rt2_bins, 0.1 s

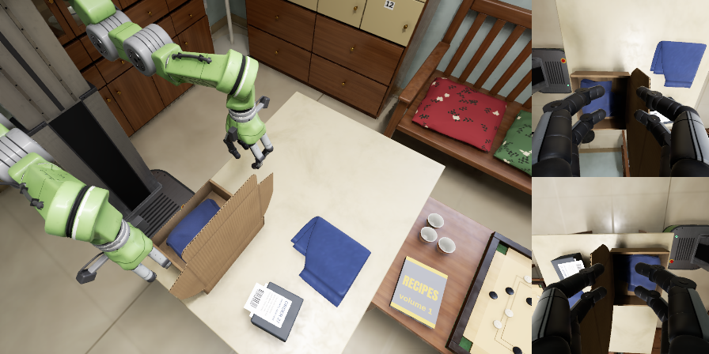R 640 -165 342, 5 3 -100, -100 -1 -5, 40, tips 18 -28 147, 18 27 147, -18 27 147, -18 -28 146. L 638 183 340, 6 -2 -100, 100 1 6, 41, tips 18 28 146, 18 -28 146, -18 -28 146, -18 28 146. Base. Camera 963 -145 995, -33 39 -86, 79 61 -2

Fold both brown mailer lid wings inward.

0 137 127 128 130 129 128 174 128 128 128 128 128 128 128 128 128 128 128 128 136 128 128 127 128 128 173 128 128 128 128 128 128 128 128 128 128 128 128 128 128 128
